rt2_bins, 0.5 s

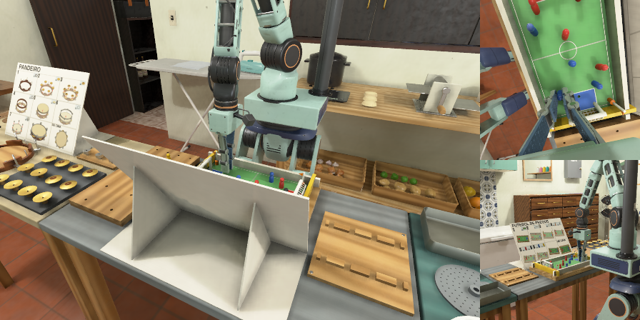R 346 -48 874, 1 0 -100, 100 -1 1, 13. Base. Camera 960 274 1296, -79 -36 -50, -42 91 1

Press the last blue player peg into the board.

0 128 129 124 128 128 128 255 128 128 128
